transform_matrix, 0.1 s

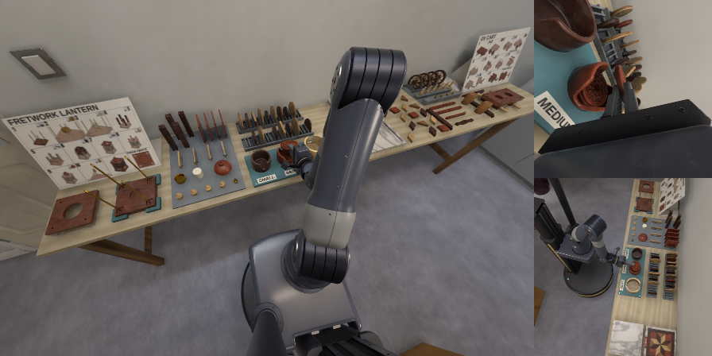R 498 -67 910, 94 11 -31, 31 3 95, 8. Base. Head -12 57. Camera 9 139 1486, 53 -11 -84, -20 -98 0
matrix: -0.110 0.313 0.943 0.498 0.994 0.032 0.105 -0.067 0.003 0.949 -0.314 0.910; gripper: 0.008
base: 0.000 0.000 0.000
head: -0.202 1.001

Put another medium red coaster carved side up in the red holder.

matrix: -0.122 0.306 0.944 0.496 0.993 0.037 0.116 -0.065 0.000 0.951 -0.308 0.903; gripper: 0.000
